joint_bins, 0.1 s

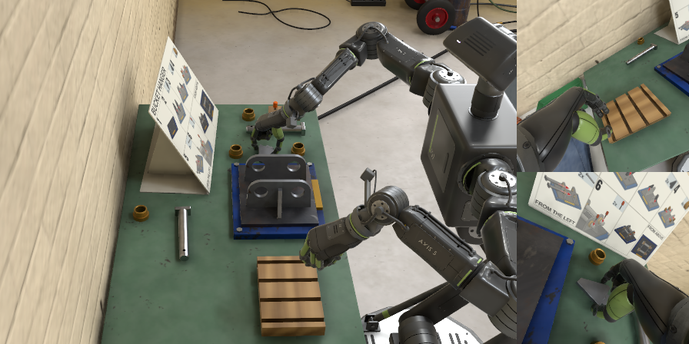R joints 94 67 -110 114 45 -64 82, 499 -330 866, 3 -1 -100, 94 -34 3, 29, tips 15 16 124, 15 77 126, 6 44 66, -10 42 59, -22 41 53. L joints 90 82 -70 125 83 -74 48, 418 303 1034, -2 -18 -98, -100 -1 2, 22, tips 15 -28 124, 24 -65 125, 6 -65 125, -10 -40 66, -22 -39 59. Torso joints 375. Base. Camera 636 1340 2072, -6 -79 -61, -100 4 3

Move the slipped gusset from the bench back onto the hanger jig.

128 128 128 128 128 128 128 92 128 127 128 128 128 128 128 128 128 128 128 128 128 128 128 128 128 128 128 128 128 128 60 128 128 128 128 128 128 128 128 128 128 128 128 128 128 128 128 128 128 128
